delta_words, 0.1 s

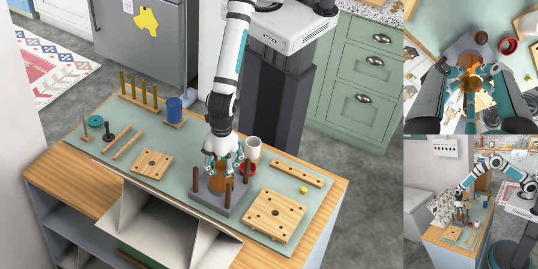R 79 1190 1044, 4 100 -2, 84 -5 -53, 42, tips 0 -28 146, 27 -9 146, 17 24 146, -18 25 146, -28 -9 146. Base. Camera 1333, 1 71 70, 100 -2 0

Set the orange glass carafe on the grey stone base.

R down 3 away 1 close 15t500514494i484505492m488484491r511484492l518506491 B500500500
